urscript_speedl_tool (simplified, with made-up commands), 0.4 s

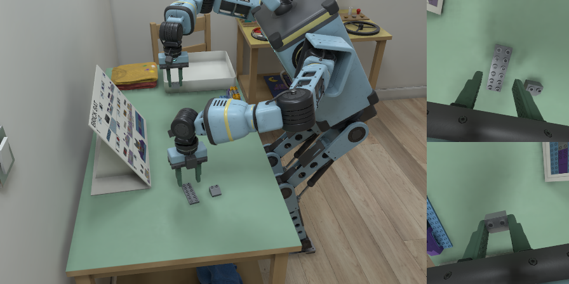R -160 739 1467, 0 100 0, -99 0 -15, 31. L -87 833 987, 0 100 0, 94 0 34, 48. Base. Camera 893, -1 57 82, 100 1 0

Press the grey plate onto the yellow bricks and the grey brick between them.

right: speedl(in_tool([0.000, 0.000, 0.000, 0.00, 0.00, 0.00]), a=5)
right: rq_move(255)
left: speedl(in_tool([-0.001, -0.001, 0.010, 0.00, 0.00, 0.00]), a=5)
left: rq_move(143)
set_base([0.000, 0.000, 0.000])
